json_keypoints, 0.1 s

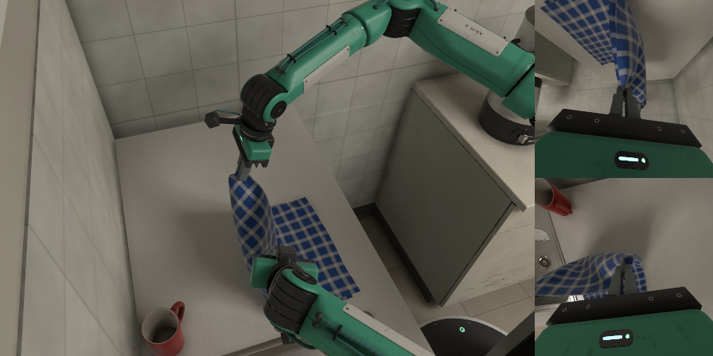R 687 -454 257, 25 -1 -97, 0 -100 1, 4. L 676 -235 243, -15 -74 -65, 93 -33 16, 5. Camera 835 175 973, -21 -63 -75, -95 31 1
{"right": {"points": [656.7, -452.6, 373.1, 686.9, -441.7, 256.8, 687.0, -466.0, 257.1]}, "left": {"points": [694.7, -146.1, 321.3, 688.0, -239.7, 245.4, 664.6, -231.3, 241.3]}}

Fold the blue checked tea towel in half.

{"right": {"points": [652.5, -454.4, 361.6, 685.7, -445.2, 246.3, 685.8, -465.7, 246.5]}, "left": {"points": [686.1, -153.6, 317.7, 684.3, -243.3, 237.0, 663.4, -233.5, 230.3]}}
